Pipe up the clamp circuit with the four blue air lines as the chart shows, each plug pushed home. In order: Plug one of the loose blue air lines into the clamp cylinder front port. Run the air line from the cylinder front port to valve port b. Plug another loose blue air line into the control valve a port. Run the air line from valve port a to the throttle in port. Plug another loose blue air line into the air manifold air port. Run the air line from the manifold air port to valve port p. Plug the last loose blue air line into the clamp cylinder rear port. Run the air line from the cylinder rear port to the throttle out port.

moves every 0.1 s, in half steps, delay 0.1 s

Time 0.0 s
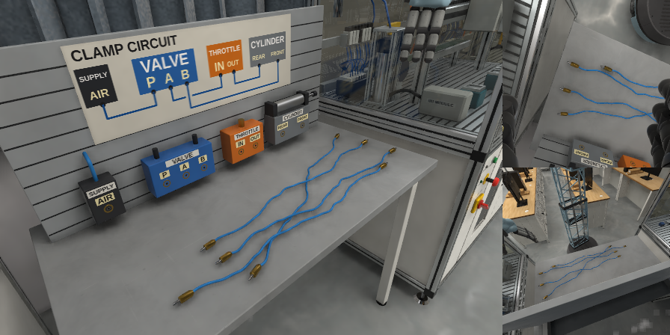C530 R624544488500600501448500415152t500408676i530590678m500590678r470590678e642386415

hold
Ri500503499r500503499
Ri500513494r500513494
Ri500520490r500520490
Ri500528483r500528483
Ri500522485r500522485
Ri500512491r500512491
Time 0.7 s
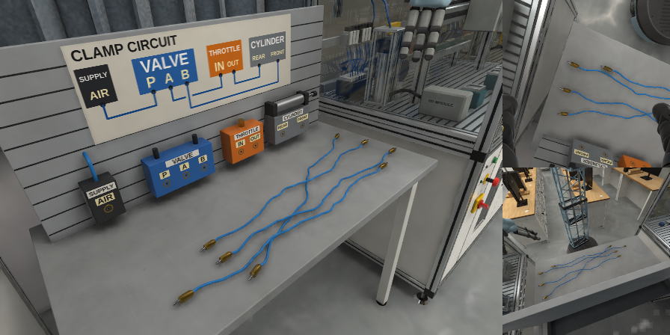C530 R624544488500600501448500415152t500407676i530615665m500590678r470615665e642386415

Ri500506495r500506495
hold
hold
B504500499
B516500495
R498500501 B531500490
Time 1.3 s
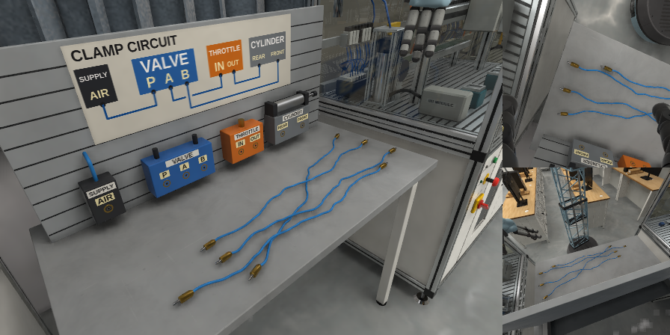C530 R624544488500600501448500415152t500407676i530623658m500590678r470623658e641386416

B545499485
B555499482
B561499481
B561499481
B557499481
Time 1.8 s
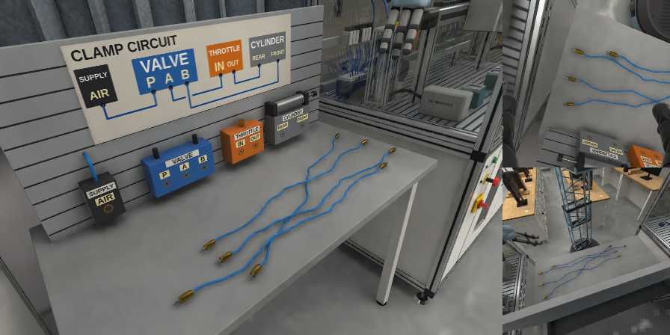C530 R615544498500600501444500417152t500407676i530623658m500590678r470623658e628386426

B549499485
B536500489
B520500494
hold
hold
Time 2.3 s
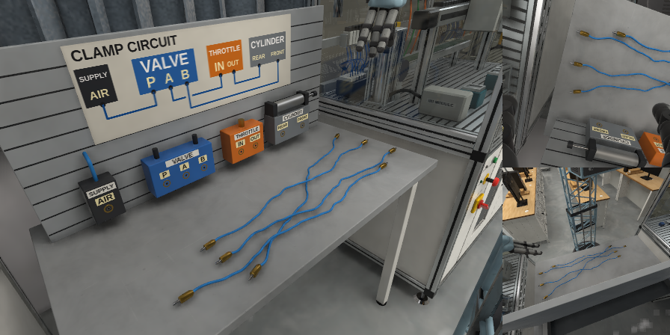C530 R604544511500600500440500420152t500407676i530623658m500590678r470623658e615386437

hold
hold
hold
hold
hold
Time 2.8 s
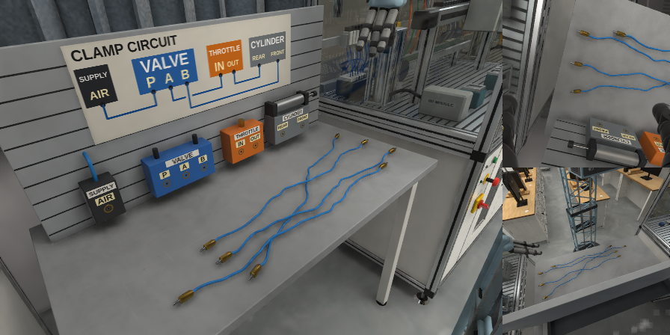C530 R604544511500600501440500420152t500407676i530623658m500590678r470623658e615386437

hold
hold
R493510496501512502500t500502500m500498500
R488522493502524501500t500505500m500495500
R484540494505532503500t500508500m500492500
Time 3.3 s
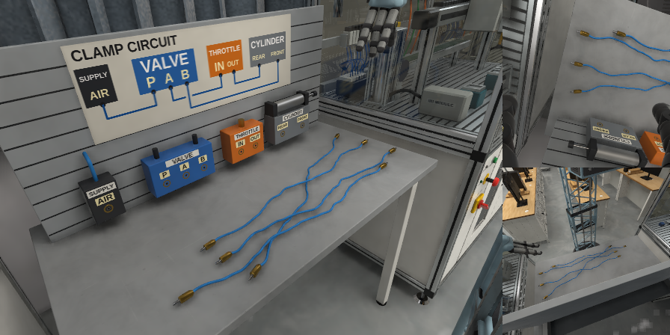C530 R604544511499600501438500422152t500408676i530623658m500590678r470623658e615386437

R485552498505536503500t500510500m500490500
R491560498505540503500t500510500m500490500
R497564503505540503500t500509499m500490499
R495568505505540503500t500507499m500490499
R495570505505540503500t500506500m500490500
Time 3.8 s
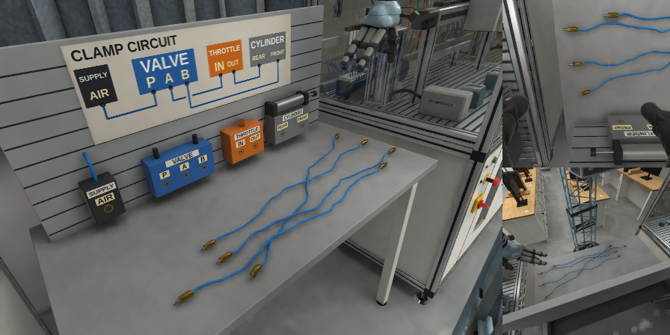C530 R602556510498600504418501443132t500420677i530623658m500576679r470623658e610393443

R497570505505540503500t500506500m500489500
R497570505505540503500t500507500m500489500
R496568507505540503500t500508500m500488500
R495568512507540502500t500509500m500489500
R494570510507540502500t500509500m500489500
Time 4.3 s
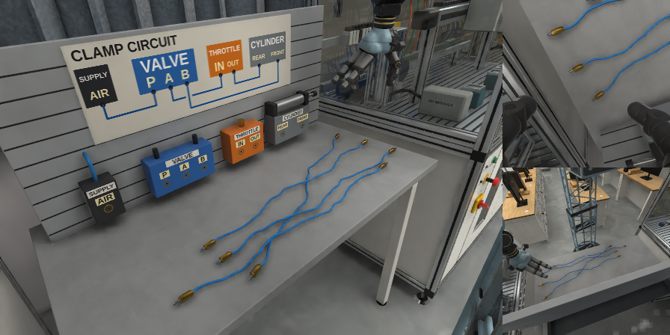C530 R601576512498600509402500480104t500431676i530623658m500558678r470623658e605406450

R498570507505540503500t500509500m500489495
R497568505505540503500t500509500m500488490
R498568507507540502500t500509499m500489485
R496566507507540502500t500509500m500490487
R498566507505540503500t500509498m500490492
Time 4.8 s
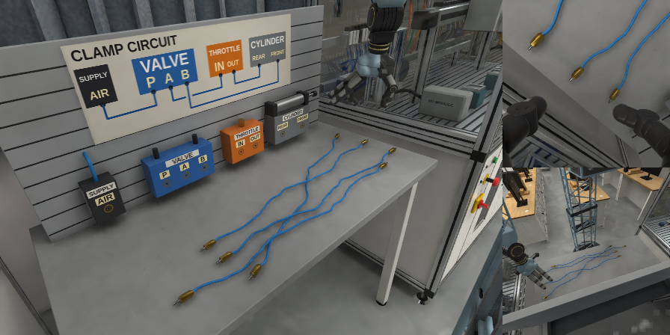C530 R600594514499599514401497516072t500443676i530623658m500539668r470623658e599420456

R502568508505540503500t500510494m500490497
R505570509505540503500t500511488m500494499
R505570509507540502500t500511485m500494500
R503566510507538502500t500510488m500496500
R502554506505536503500t500510493
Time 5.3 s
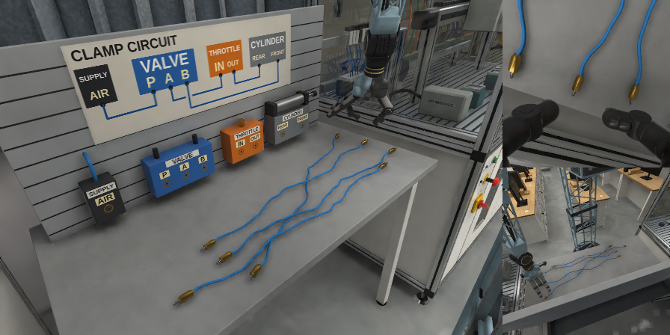C530 R601611517502598518414493550043t500460665i530623658m500526660r470623658e593437459

R502538506504530501500t500508497
R499518502t500506500
R498506499502506499500t500505500
Rt500503500m500498499
R502500499500500500500t500504499i500499500m500495498r500499500
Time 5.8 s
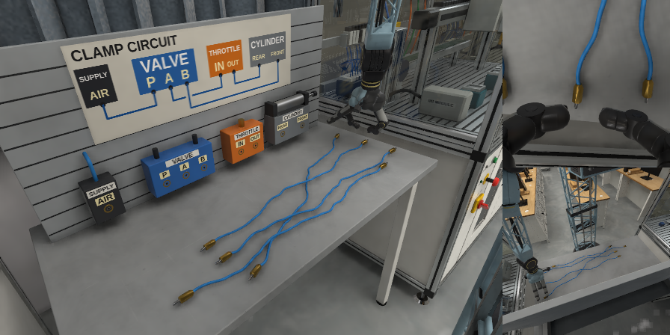C530 R601620518505598519426491566030t500470658i530623658m500524660r470623658e589446460

Rt500502500i500501499m500501500r500501499
Ri500503497r500503497
R499502498i500504496m500499501r500504496
R496516493500506500500t500504500m500496500
R492536488500512500500t500502499m500498499
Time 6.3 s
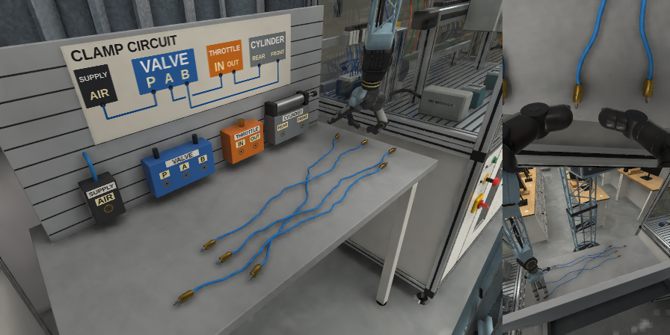C530 R601620518505598520426490566026t500474658i530622660m500523660r470622660e589446460

R492550486500512500500t500507497i500501499m500490495r500501499
R493554490500510500500t500502500i500505496m500499500r500505496
R496548493t500502499i500504496m500497499r500504496
R497538497t500506498i500501499m500491497r500501499
R499524498t500499501i500504496m500502502r500504496
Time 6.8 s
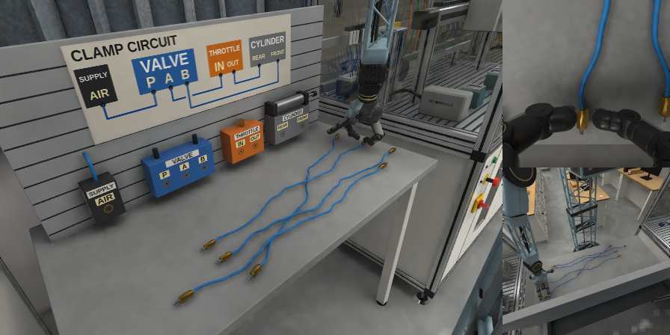C530 R600630516506598519432490573015t500478657i530620661m500516658r470620661e585457460

R502516499t500499502i500505496r500505496
Rt500498502i500505496m500507503r500505496
R500502500i500505496r500505496
hold
hold
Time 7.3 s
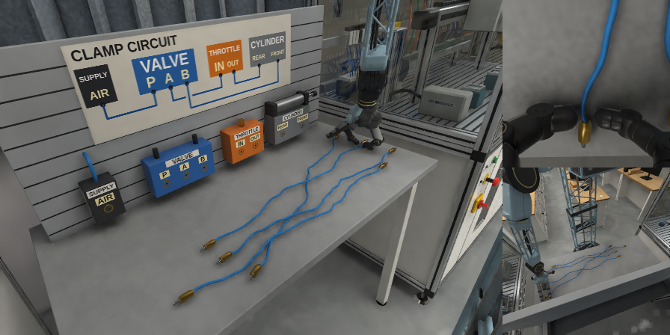C530 R600635515506598519432491573016t500479658i530623658m500518660r470623658e585461459

R501502502t500502500m500498500
R501502504t500506500m500495500
R499502504t500505500
R499502504m500495500
R501500502t500503501m500495500
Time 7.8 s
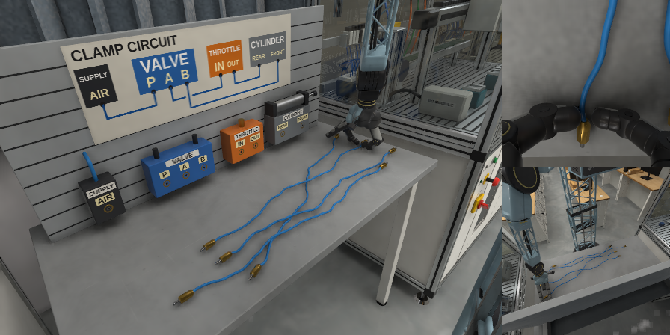C530 R600635516506598519432490573010t500482657i530625657m500516660r470625657e585461459

R502500501m500495500
Rt500503500m500495500
R502500501t500504500m500495500
R502496501t500504500m500495500
R500490500t500504500m500498500
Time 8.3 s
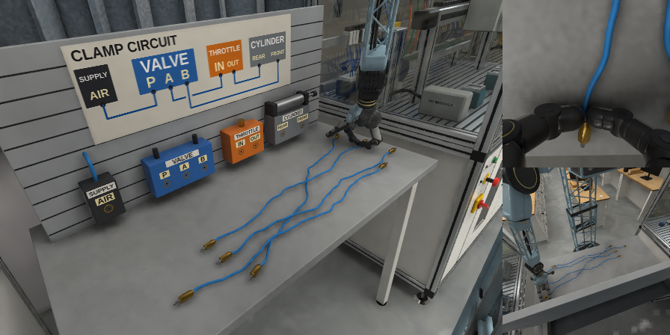C530 R600635516506598519432490573000t500486658i530625657m500510661r470625657e585461459

R498480499500490500500t500503498i500498502m500493496r500498502
R495470497499478498500t500507495i500494505m500487492r500494505
R493458498499470498500t500510493i500493506m500483489r500493506
R489452497499464498500i500493506r500493506
R487450499499462498500i500492506r500492506
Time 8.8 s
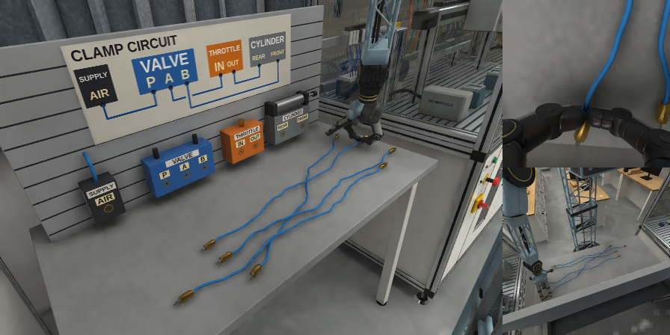C530 R600631516505598519425491565000t500487659i530621660m500509661r470621660e587455460

R485452500499462498500i500492506r500492506
R481456499498462499500i500492506r500492506
R476458496497462497500i500492505r500492505
R469462492497462497500i500494504r500494504
R462470490499462498500i500497502r500497501
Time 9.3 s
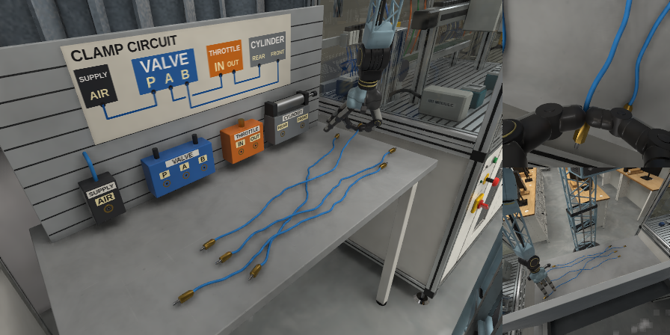C530 R595618516501598520406494534000t500487659i530609670m500509661r470609670e592443459

R459480488499462498500i500497502r500497502
R457488487498462499500i500498501r500497502
R455494486498462499500i500499500r500495503
R453498488499462498500r500498501
R451502489499462498500i500498501
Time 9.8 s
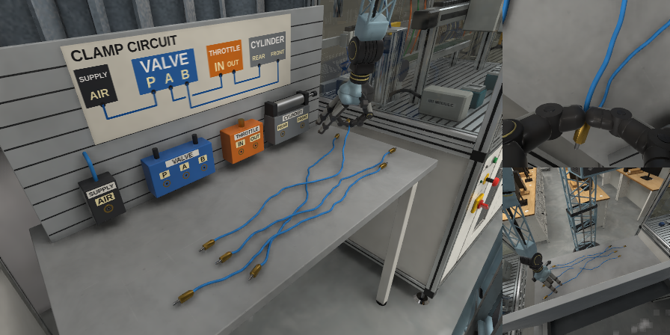C530 R586613513497598518400496504000t500487659i530604673m500509661r470604673e591437459

R450506493498462499500i500496502r500499500
R449510497498462499500i500495502
R453512503499462498500r500498501
R456514506499462496500i500496502r500497501e482518503
R458514512499462498500i500495502e485524504
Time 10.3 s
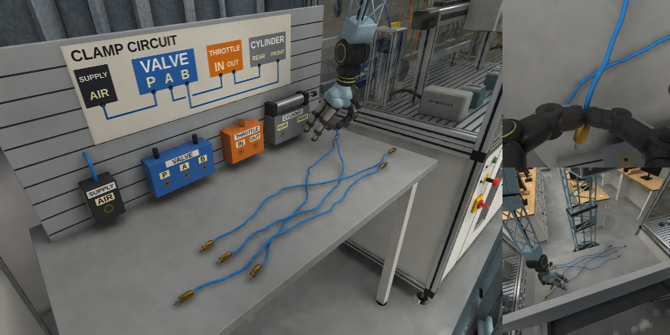C530 R572615512493599515406498466000t500487659i530599674m500509661r470600674e588439460

R458516514499462498500
R463516516499462498500r500497501e501528502
R468514513499466498500e508530498
R478510512499472498500e508524498
R488504508e502512499
